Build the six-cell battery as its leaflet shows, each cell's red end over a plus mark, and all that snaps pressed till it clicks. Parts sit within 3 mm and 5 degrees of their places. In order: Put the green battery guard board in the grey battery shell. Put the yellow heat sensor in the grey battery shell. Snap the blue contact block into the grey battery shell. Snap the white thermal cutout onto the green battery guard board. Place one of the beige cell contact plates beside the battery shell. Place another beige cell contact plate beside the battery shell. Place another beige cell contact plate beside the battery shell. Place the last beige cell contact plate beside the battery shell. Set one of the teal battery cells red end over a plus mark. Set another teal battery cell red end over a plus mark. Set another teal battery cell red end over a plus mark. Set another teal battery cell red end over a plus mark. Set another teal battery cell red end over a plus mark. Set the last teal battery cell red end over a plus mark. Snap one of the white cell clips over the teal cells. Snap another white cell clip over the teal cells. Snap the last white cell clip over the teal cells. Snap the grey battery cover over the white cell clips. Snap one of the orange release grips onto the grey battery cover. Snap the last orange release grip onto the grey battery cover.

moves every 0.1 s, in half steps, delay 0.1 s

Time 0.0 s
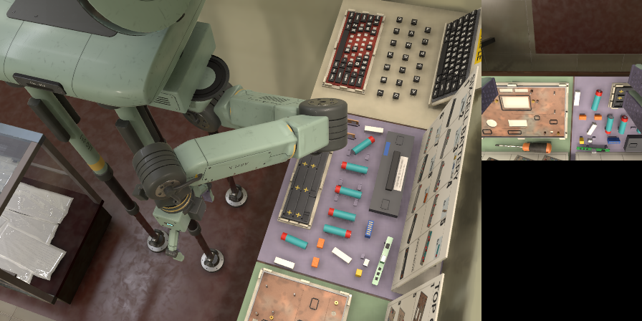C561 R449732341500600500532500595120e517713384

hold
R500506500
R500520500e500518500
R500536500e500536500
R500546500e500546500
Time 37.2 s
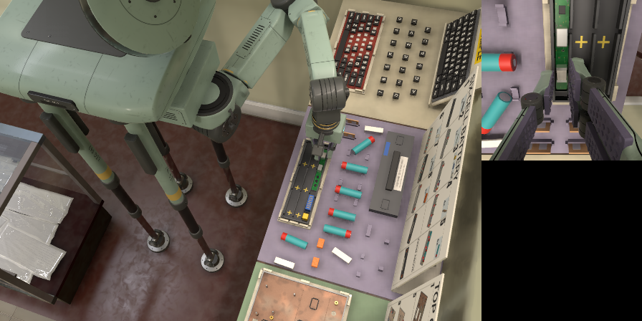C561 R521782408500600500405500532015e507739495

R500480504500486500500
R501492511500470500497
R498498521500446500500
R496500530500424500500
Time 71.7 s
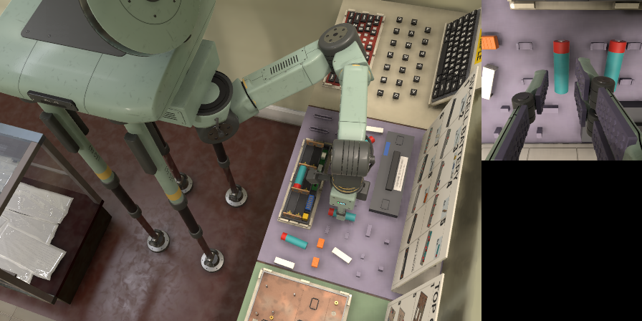C561 R528777366500600500533500594027e534740453

R498514501
R497532503
R499536503
R500526500
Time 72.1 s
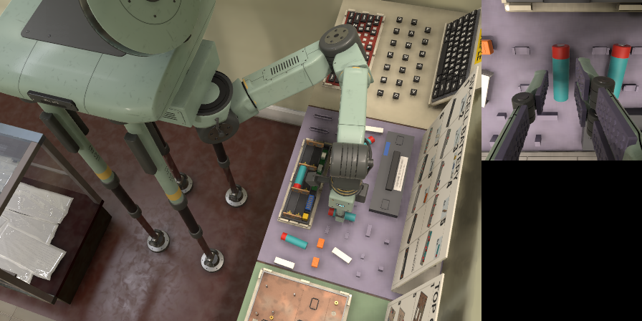C561 R528782367500600500533500595027e534742454

R498514501
hold
hold
R500500500498500501482
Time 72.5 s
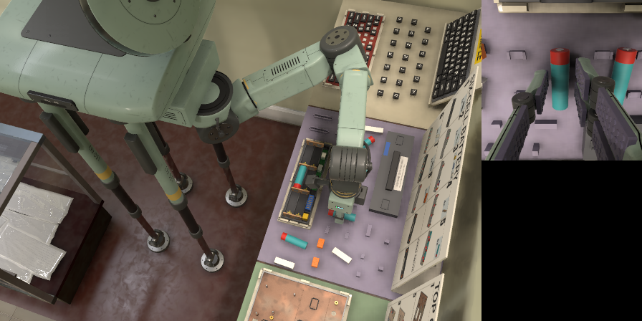C561 R528785367500600500533500595027e535744454

hold
hold
hold
hold
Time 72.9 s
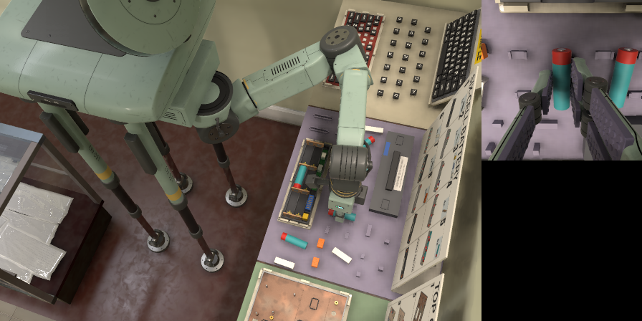C561 R528785367500600499533501595018e535744455

hold
R500500500
R500486500
R500470500
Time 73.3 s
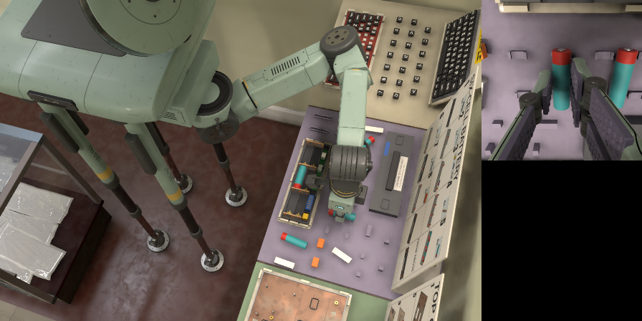C561 R528784367500600500533500595017e534744455

R496462500500490500500
R490466502500478500500
R477476506502456499500
R464490512500430500500
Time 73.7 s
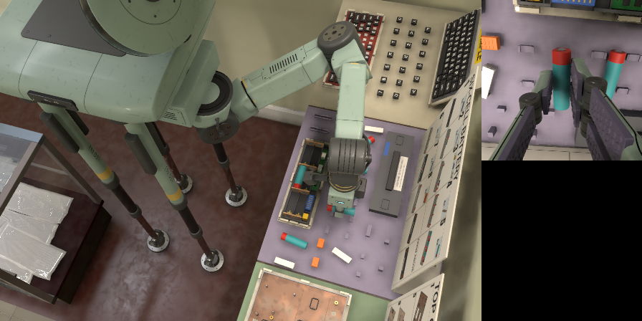C561 R526777367500600500521501598017e533740454

R446498516500416500500
R434500519500412500500e477464522
R429500522500408500500e489486514
R429500522499408503500e492492510
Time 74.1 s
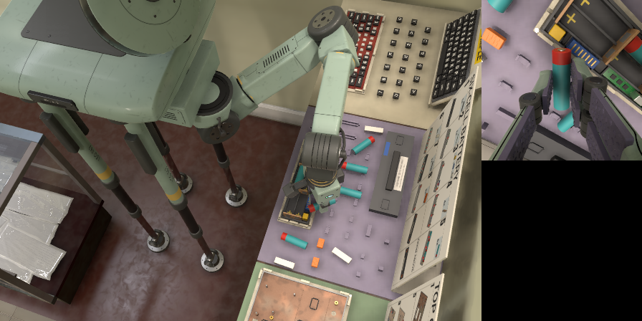C561 R511776371501600500451501587017e528730459

R437500520499410503500e496496506
R448500517501414502500e504506498
R461502511501430502500e505506496
R477502506501452502500e496494502
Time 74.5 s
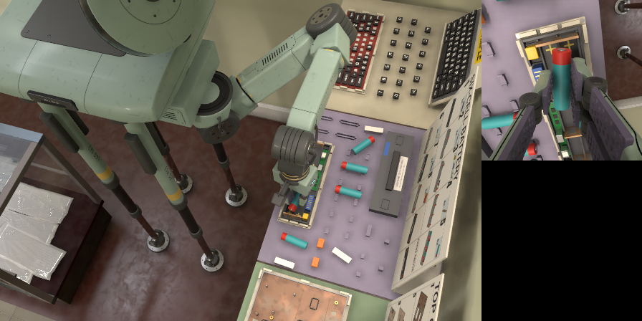C561 R500777374500600500409500542017e527730459

R488504503500476500500
R496506502
hold
hold
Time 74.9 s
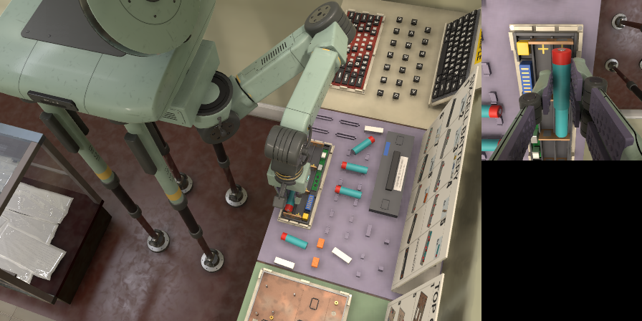C561 R498778375500600500405500532017e527729460

R500500500
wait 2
R500502500
hold
R498506501499498503500
R498510501
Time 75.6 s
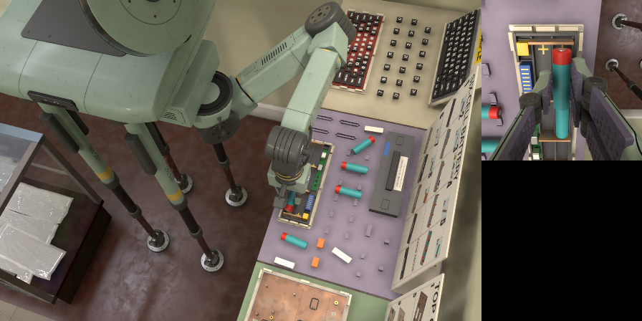C561 R498778375500600500405500532017e527730460

R500510500500500500500
R499510498
R499510498
R500510500
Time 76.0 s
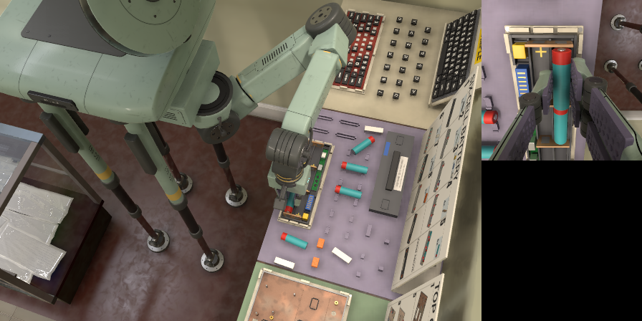C561 R498781375500600500405500532017e527730460

R501510502
R501510502
R500508500
hold
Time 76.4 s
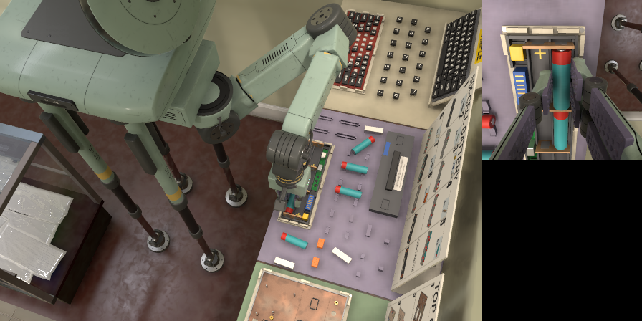C561 R498783375500600500405500532017e527731460

hold
R500500500500500500514
R500500500500500500506
hold
hold
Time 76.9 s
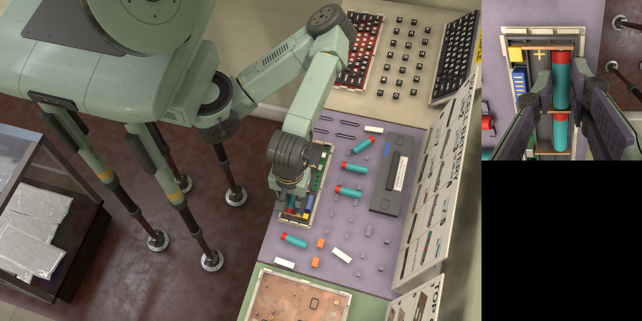C561 R498783375500600500405500532023e528731460

R500498500
R500484500
R503470501500502500500
R511474506500514500500
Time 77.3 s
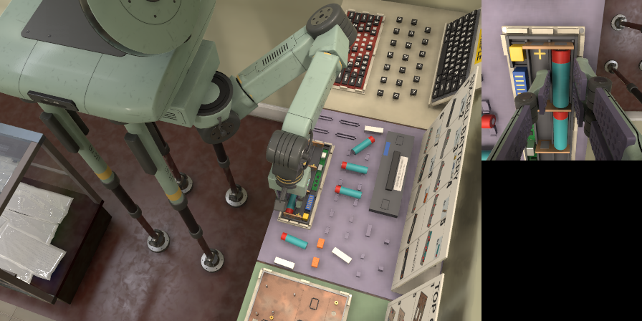C561 R498780375500600500405500532023e527730460

R523486512500528500504
R543496522500552500500
R561498534500574500500e509554533
R576500542500584500500e499552547
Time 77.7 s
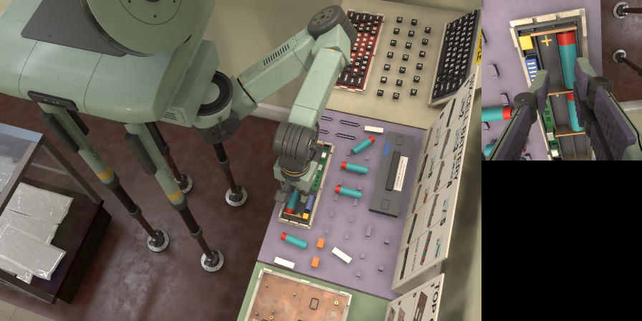C561 R505778379499600499419500559027e529739465

R584500545502588499500e494544549
R590500547501590497500e478518554
R590500549501590497500e463486559
R583500548501590497500e456466553
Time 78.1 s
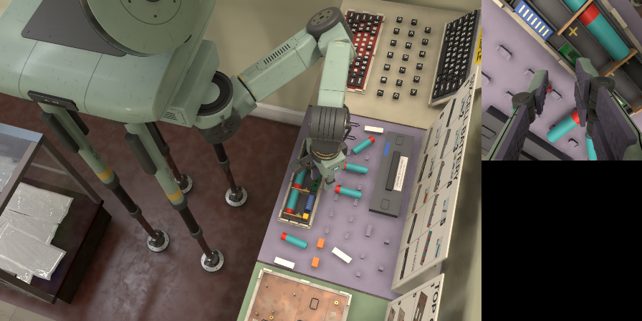C561 R524778389499600500473500596027e524744477

R571500540499584498500e463470539
R553500529500564500500e476482524
R535500519502542499500e483482512
R517500508501520497500e489484505
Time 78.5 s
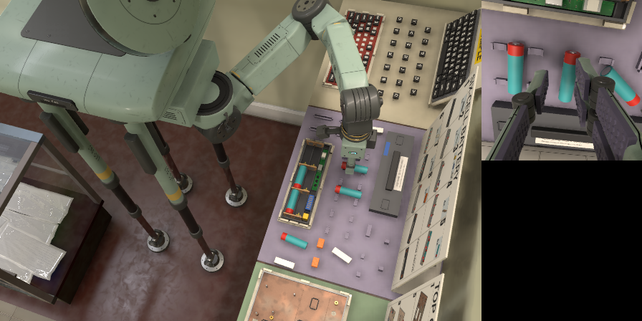C561 R536778396499600499524501597027e519740482

hold
R500500500
R500500500500500500500
hold
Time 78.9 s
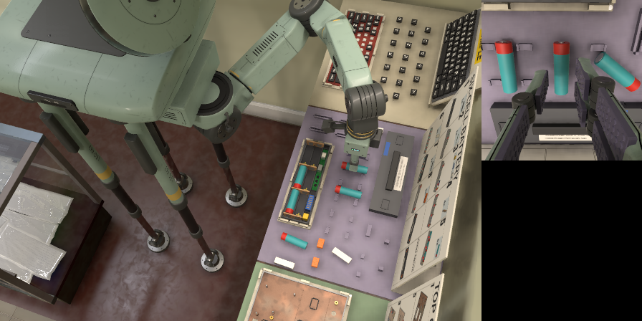C561 R539778398500600500532500595027e518738483

R500502500
R500516500
R498534501
R499534503
R501524502
